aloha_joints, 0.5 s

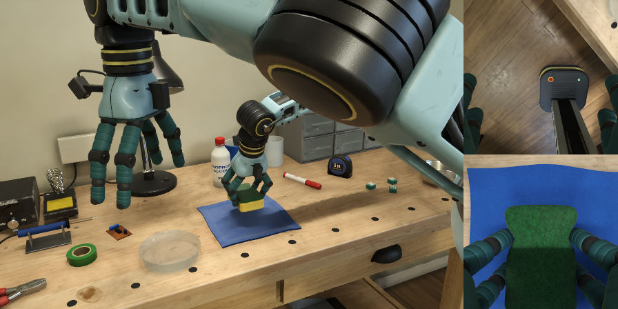R joints 99 42 -111 93 -102 76 8, 557 -245 70, 21 -21 -95, -70 -71 0, 48, tips 19 -31 131, 19 33 131, -19 34 131, -19 -33 132. L joints 137 29 -127 73 -50 93 -58, 527 210 315, 0 0 -100, 0 -100 0, 112, tips 19 66 131, 19 -66 131, -19 -66 131, -19 66 131. Torso joints 696. Camera 225 620 524, 36 -86 -35, -93 -38 -3
[2.383, 0.512, -2.222, 1.282, -0.871, 1.621, -1.017, 1.00, 0.019, 0.066, 0.131, 0.019, -0.066, 0.131, -0.019, -0.066, 0.131, -0.019, 0.066, 0.131, 1.725, 0.735, -1.935, 1.616, -1.780, 1.332, 0.135, 0.43, 0.019, -0.031, 0.131, 0.019, 0.033, 0.131, -0.019, 0.034, 0.131, -0.019, -0.033, 0.132, 0.696]

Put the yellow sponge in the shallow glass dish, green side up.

[2.381, 0.515, -2.224, 1.289, -0.873, 1.615, -1.015, 1.00, 0.019, 0.066, 0.131, 0.019, -0.066, 0.131, -0.019, -0.066, 0.131, -0.019, 0.066, 0.131, 1.740, 0.552, -1.864, 1.470, -1.711, 1.336, -0.117, 0.31, 0.019, -0.030, 0.131, 0.019, 0.030, 0.131, -0.019, 0.030, 0.131, -0.019, -0.030, 0.131, 0.698]
